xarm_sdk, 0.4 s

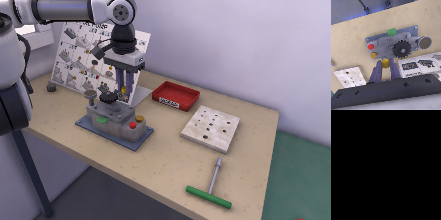R 606 29 167, 0 0 -100, 0 100 0, 21. Base. Camera 124 -335 517, 74 34 -58, 46 -88 7
arm.set_servo_cartesian([605.6, 28.7, 166.6, 179.8, -0.1, -179.8])
arm.set_gripper_position(162)
base.move(0.0, 0.0, 0.0)

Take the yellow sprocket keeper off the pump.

arm.set_servo_cartesian([629.9, -61.9, 152.3, 180.0, 0.1, -179.7])
arm.set_gripper_position(0)
